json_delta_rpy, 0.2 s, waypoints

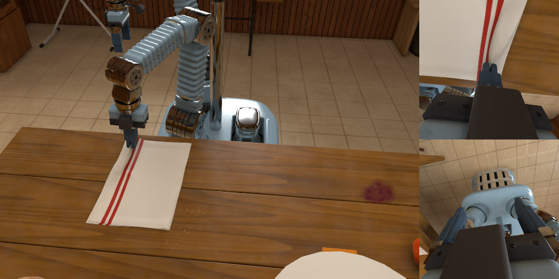R 312 17 887, 0 0 -100, 0 -100 0, 94. L 172 462 794, 4 0 -100, 100 -1 4, 2. Camera -132 1281 1490, 8 -77 -63, -99 -10 1

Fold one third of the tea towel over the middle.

{"right": {"position": {"x": 0.0, "y": 0.0, "z": -0.1}, "rotation": {"roll": 0.0, "pitch": -0.1, "yaw": 0.0}}, "left": {"position": {"x": -0.6, "y": 0.0, "z": 2.3}, "rotation": {"roll": -0.3, "pitch": 1.0, "yaw": 0.0}, "grip": 0.00}}
